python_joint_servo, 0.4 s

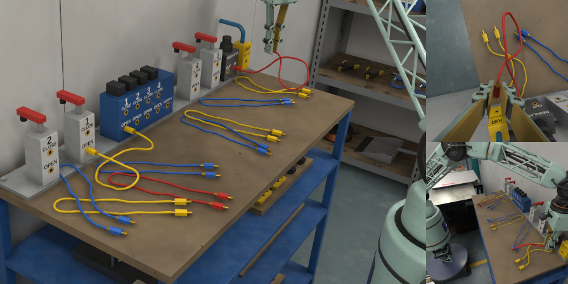R joints 42 55 57 0 69 -22, 780 -672 136, -1 2 -100, 34 94 1, 14. Torso joints 128. Base. Camera -28 1145 823, 42 -77 -48, -85 -52 9
arm.servo_j([0.732, 0.967, 0.987, 0.006, 1.205, -0.386])
arm.gripper.move(0.014)
torso.move(0.128)
base.move(0.000, 0.000, 0.000)

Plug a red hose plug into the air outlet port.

arm.servo_j([0.719, 1.081, 0.825, 0.000, 1.236, -0.708])
arm.gripper.move(0.000)
